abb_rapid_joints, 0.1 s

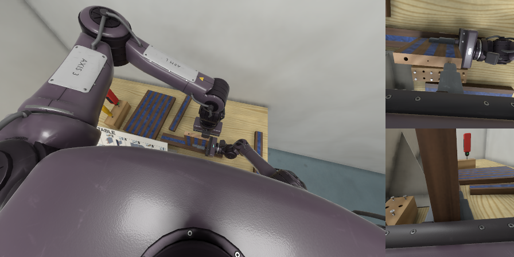R joints 21 11 -51 38 -63 47 155, 358 65 76, 0 100 0, 100 0 0, 22. L joints 94 14 -113 110 -68 -4 5, 357 16 221, 0 0 -100, 0 -100 0, 0. Torso joints 821. Base. Camera 115 15 791, 42 11 -90, 25 -97 0
T_ROB_R: MoveAbsJ [21.4,11.2,-50.9,37.6,-63.2,46.5,155.1], vmax, fine, tool0;
T_ROB_R: g_MoveTo 21.8;
T_ROB_L: MoveAbsJ [93.9,14.0,-113.1,110.0,-67.8,-4.2,4.7], vmax, fine, tool0;
T_ROB_L: g_MoveTo 0.0;
Set_torso [821.5];
Set_base [0.0,0.0,0.0];

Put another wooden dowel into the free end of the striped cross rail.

T_ROB_R: MoveAbsJ [21.4,11.2,-50.8,37.6,-63.2,46.4,155.2], vmax, fine, tool0;
T_ROB_R: g_MoveTo 0.0;
T_ROB_L: MoveAbsJ [92.5,13.4,-114.2,108.4,-66.7,-5.1,3.6], vmax, fine, tool0;
Set_base [0.0,0.1,0.0];
